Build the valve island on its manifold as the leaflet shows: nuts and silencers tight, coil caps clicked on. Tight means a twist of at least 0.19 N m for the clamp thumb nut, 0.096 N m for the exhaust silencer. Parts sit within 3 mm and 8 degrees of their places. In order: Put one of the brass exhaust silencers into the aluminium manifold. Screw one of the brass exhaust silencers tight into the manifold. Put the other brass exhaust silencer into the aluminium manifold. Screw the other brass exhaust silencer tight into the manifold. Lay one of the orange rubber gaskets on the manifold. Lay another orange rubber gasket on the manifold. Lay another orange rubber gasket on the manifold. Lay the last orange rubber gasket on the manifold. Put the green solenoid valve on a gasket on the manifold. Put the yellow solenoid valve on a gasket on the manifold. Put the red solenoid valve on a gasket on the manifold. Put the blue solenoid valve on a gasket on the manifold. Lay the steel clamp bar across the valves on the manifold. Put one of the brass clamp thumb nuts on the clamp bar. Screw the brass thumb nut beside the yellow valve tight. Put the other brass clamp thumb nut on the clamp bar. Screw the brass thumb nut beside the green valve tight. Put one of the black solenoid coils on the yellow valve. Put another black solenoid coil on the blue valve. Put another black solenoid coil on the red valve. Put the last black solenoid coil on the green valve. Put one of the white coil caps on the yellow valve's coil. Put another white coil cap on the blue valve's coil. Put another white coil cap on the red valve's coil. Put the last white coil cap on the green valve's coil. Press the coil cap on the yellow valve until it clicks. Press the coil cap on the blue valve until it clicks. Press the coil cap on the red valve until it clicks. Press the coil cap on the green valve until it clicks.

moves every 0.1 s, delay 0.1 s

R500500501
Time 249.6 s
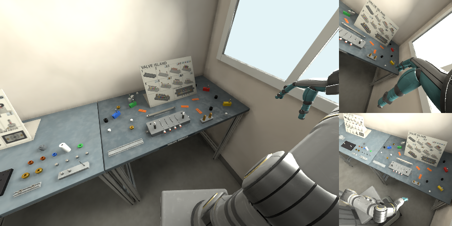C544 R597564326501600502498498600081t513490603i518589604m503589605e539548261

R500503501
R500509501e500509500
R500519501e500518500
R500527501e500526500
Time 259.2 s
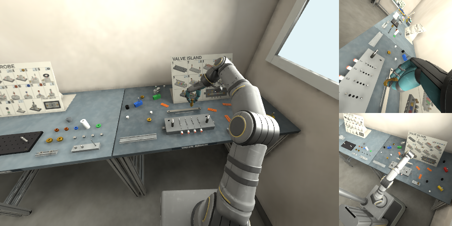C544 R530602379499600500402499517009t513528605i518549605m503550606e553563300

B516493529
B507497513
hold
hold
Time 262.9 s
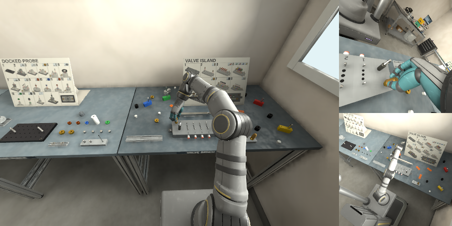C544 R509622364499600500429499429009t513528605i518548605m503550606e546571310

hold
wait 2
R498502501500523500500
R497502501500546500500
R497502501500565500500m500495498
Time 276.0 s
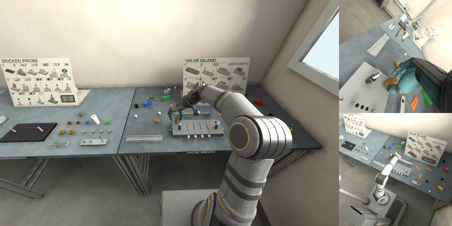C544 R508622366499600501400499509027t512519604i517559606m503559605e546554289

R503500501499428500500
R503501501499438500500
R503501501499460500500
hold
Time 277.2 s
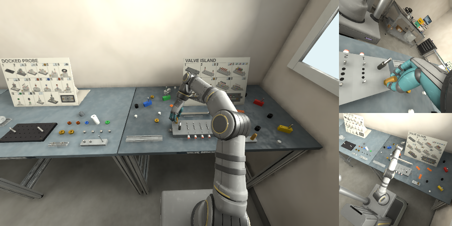C544 R509622365499600499429499429013t513526605i517551607m503551605e546571311

R500500500500532500500m500495500
R500499500500554500500m500494500
R500499500500566500500t500503500m500499500
R500499500500571500500t501508498i500496499m500500499
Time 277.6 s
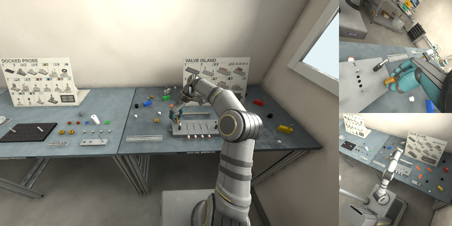C544 R509622365499600500408499461012t513524605i517551605m503546606e548566305

R501500500500573500500t501512496i500494498m500499498
R500500500500573500500t502514496i500493498m501497498
R500500500500573500500t503513496
R499499500501569500500
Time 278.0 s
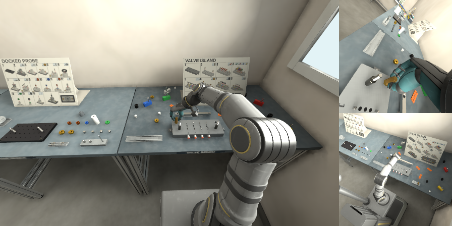C544 R509623366500600500409500542010t511526604i518550605m503547605e545553286

R499499500501561500500t504512497
R499499500501553500500
R498499500501548501500t505512497
R498499500501546501500
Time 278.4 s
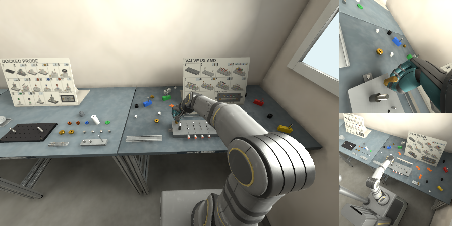C544 R510623367500600500464500593010t511526604i518550605m504547605e537549271

R498500500501545500500
R498500500501547500500
R498500501501553499500
R498499502501561499500
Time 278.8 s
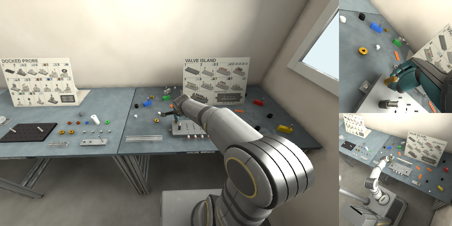C544 R510623367500600500510500600010t511527604i518550605m504547605e536548270

R498499503501568499500
R499499503501571499500
R499499502501572499500t506511497i499493497m500496498
R500499502501572499500
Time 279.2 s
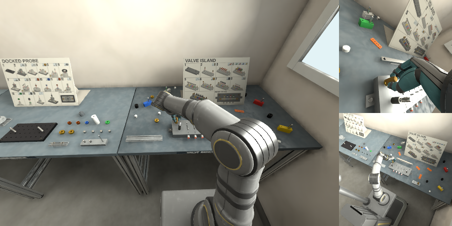C544 R511623366500600499576500565010t511526605i518550605m504547605e534551282

R500499502501573499500
R500499502500569498500
R500499502500549498500
R500500502500527499500
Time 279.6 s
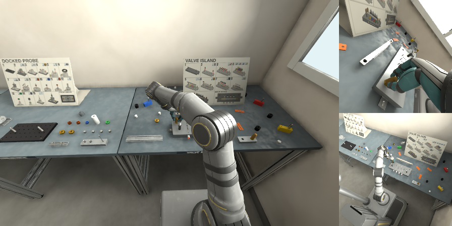C544 R511622366501600500599499489010t513527605i517550605m503548606e528561299

hold
hold
hold
Rt502508498i500495499
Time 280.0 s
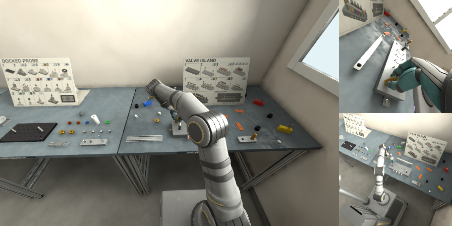C544 R511623365501600500597499474011t514527605i518551605m503549606e525565304

Rt501503499i500498499m500499499
Rt500499500i500501500m500501500
Rt500498500i500501500m500501500
Rt500498500i500502500m500502500
Rt500497500i500502500m500502500
Rt500495500i500506500m500507500
R500499500t499495500i500506500m500510499
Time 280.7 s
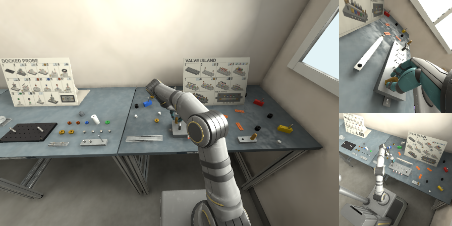C544 R511623366501600500597499474016t514524605i518553605m503552606e525565304

Rm500508499
Rm500503500
R501499500500496500500
R501500500500477500500e509487488
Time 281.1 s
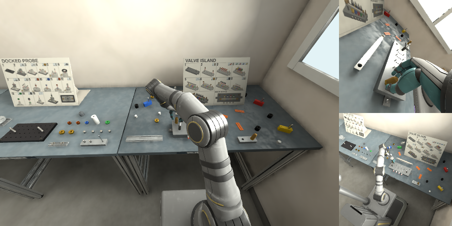C544 R511622366501600500597499475027t513520605i518559605m503560605e525565304

R501500501500454500500
R500500500500437500500
R500499500500430500500
R499499499500428500500
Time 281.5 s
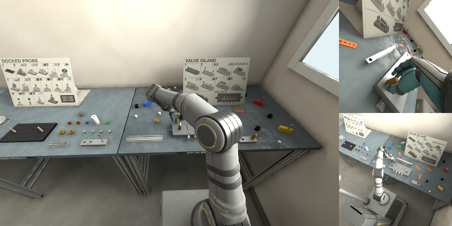C544 R511623366501600500597499525027t513520605i518559605m503559606e529559297

R500499499500428500500
R499499498500429500500
R500500498500431500500
R500500499500438501500
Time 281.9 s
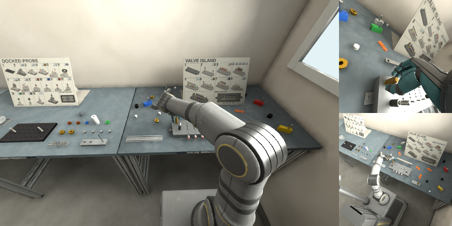C544 R510623367501600500547500588027t513520605i518559605m503559606e535550279

R501499501501446501500
R501498502501452501500
R502497502501455501500
R501498502501455501500
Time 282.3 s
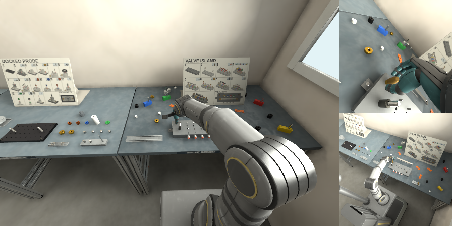C544 R509623366501600500485500599027t513520605i518559605m503559606e536548270

R501498502501454502500
R500499502500448502500
R500498501500440502500
R500498501500432501500
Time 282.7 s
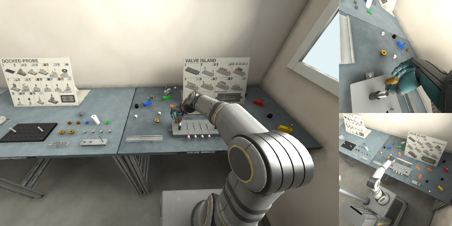C544 R509623366501600501429500570027t513520605i518559605m503559606e540550277

R500499501500428501500
R500499501500427501500
R501500500499427501500
R502500500499428501500
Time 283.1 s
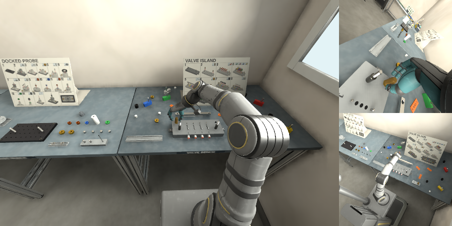C544 R508622366500600501400500505027t513520605i518559605m503559606e546555290

R503501500499428500500
R503501500499443500500
R502501500499465499500
hold
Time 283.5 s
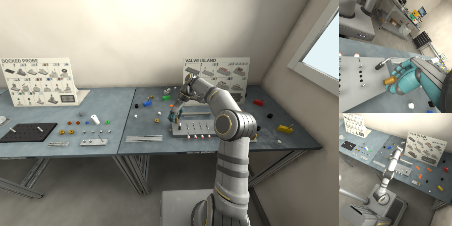C544 R509623365498600500424499435027t513520605i518559605m503559606e546568308

Rt500502500m500499500
R501500500t500506500i500496501m500494500
hold
Rt499505500i500495500m500494500
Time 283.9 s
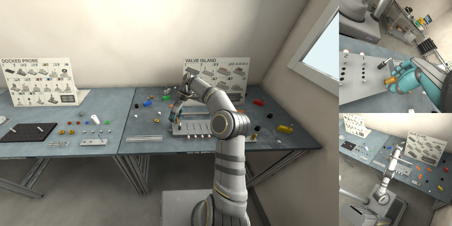C544 R509623365499600500429499429022t513523605i518557606m503557606e545571310

Rt499505500i500493500m500494500
Rt500505500i500493500m500494500
Rt500500499i500494500m500494500
Ri500499499m500494499
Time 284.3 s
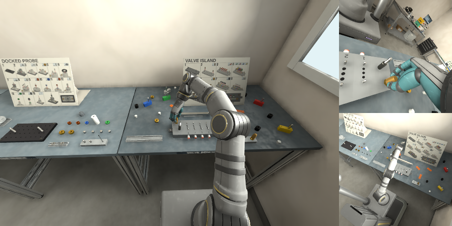C544 R509623365499600500429499430012t513526605i518552606m503550606e545571310

Rt500504499i500495498m500499499
Rt501510498i500493498m500499499
Rt501514497i499490497m501498498
R500499500500514500500
R500499500500537500500
R500499500500557500500m500497499
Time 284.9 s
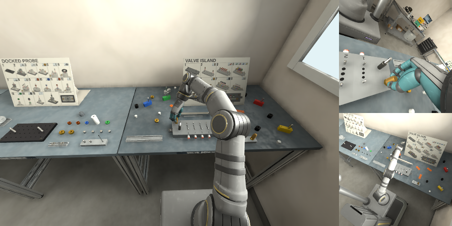C544 R509623365499600500427499431010t512527605i518550606m504548605e545571310

R500499500500568501500
R499499500500571501500t502513496i499490497
R500499501500572501500
R500500501500572500500
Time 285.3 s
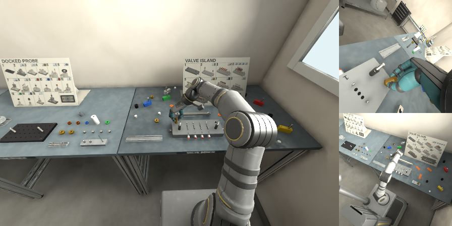C544 R509623365499600500400499495010t512526605i518550606m503547605e547558295

R500500501500572500500
R500500500501567500500
R500500500501559500500
R500500501501551500500
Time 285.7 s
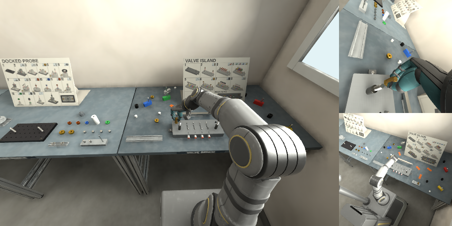C544 R509623366500600500429500571010t512526605i517549606m503547605e540550277

R499500501500547500500
R499500501500545500500
R499500501500545499500
R499500501500547499500
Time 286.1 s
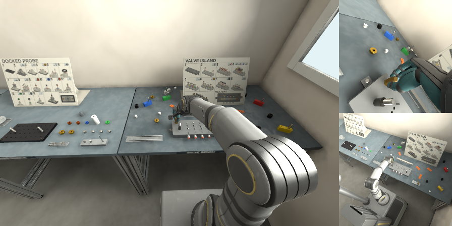C544 R510623367499600500480500598010t511527605i517550606m503548605e536548270

R499500502501555499500
R499500502501562499500t505513496
R499500502501568498500
R500500502501571498500
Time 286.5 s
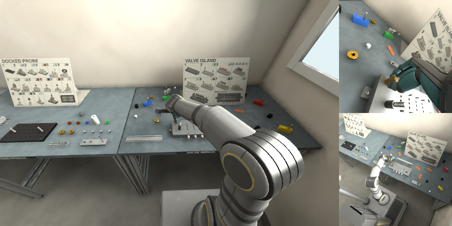C544 R510623367499600500539501592010t511527605i517550606m503549606e535549274

R500500502500572498500e484526559
R500500502500573498500
R500500502500572498500
R500500501499565498500
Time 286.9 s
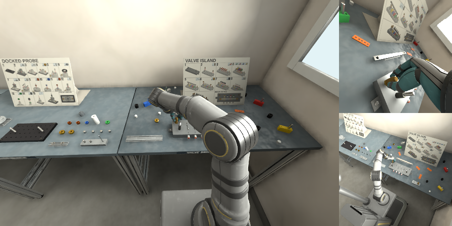C544 R511623366500600500594500534010t512527605i517550606m503549606e531556292

R500500501499544498500
R500500501499523499500
Rm500495498
hold
